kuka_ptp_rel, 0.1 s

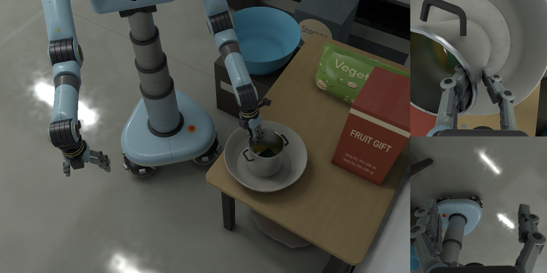R joints 54 0 45 0 -101 0, 619 -241 334, -7 0 -100, 0 -100 0, 104. L joints 15 9 68 3 -70 -62, 490 348 118, 20 12 -97, -84 -49 -23, 7. Torso joints 495. Camera 1344 74 1447, -57 5 -82, 19 98 -7

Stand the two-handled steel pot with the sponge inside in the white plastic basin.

R: PTP_REL {A1 0.11, A2 -0.03, A3 -0.24, A4 -0.03, A5 0.11, A6 0.02}
L: PTP_REL {A1 0.07, A2 0.01, A3 -0.15, A4 0.03, A5 0.05, A6 -0.03}
L: GRIP(0.4)
